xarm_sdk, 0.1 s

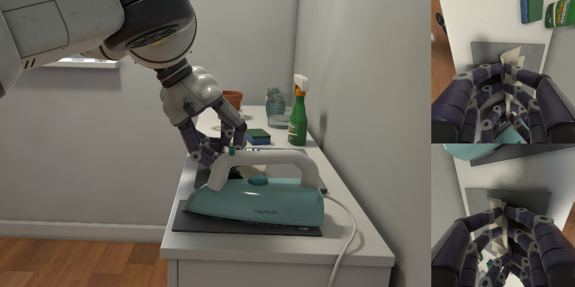R 869 6 856, 49 -27 -83, -72 41 -56, 0, tips 30 -12 232, 29 13 232, -29 12 231, -29 -13 232. L 919 150 857, 49 -27 -83, 72 -41 56, 0, tips 29 11 233, 29 -12 232, -29 -12 232, -29 12 232. Camera 331 -857 1201, 47 83 -29, 87 -49 2
right.set_servo_cartesian([869.2, 6.2, 855.8, -145.9, 0.3, -119.7])
right.set_gripper_position(0)
right.move_thumb(29.6, -12.0, 232.4)
right.move_index(29.5, 13.0, 231.8)
right.move_middle(-29.5, 12.0, 231.1)
right.move_ring(-29.5, -12.9, 231.5)
left.set_servo_cartesian([919.0, 149.8, 857.0, 146.1, -0.3, 60.6])
left.set_gripper_position(0)
left.move_thumb(29.5, 11.5, 233.0)
left.move_index(29.5, -12.2, 232.1)
left.move_middle(-29.5, -12.5, 231.9)
left.move_ring(-29.5, 11.7, 231.7)

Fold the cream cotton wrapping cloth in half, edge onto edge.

right.set_servo_cartesian([863.9, 9.2, 849.1, -145.3, -0.3, -119.7])
right.move_thumb(29.6, 5.1, 224.3)
right.move_index(29.5, -10.9, 220.6)
right.move_middle(-29.5, -10.8, 220.3)
right.move_ring(-29.5, 10.3, 220.4)
left.set_servo_cartesian([911.5, 155.3, 849.5, 145.3, 0.1, 60.1])
left.move_thumb(29.5, -6.1, 224.8)
left.move_index(29.5, 13.0, 220.0)
left.move_middle(-29.5, 12.5, 219.9)
left.move_ring(-29.5, -13.2, 219.7)
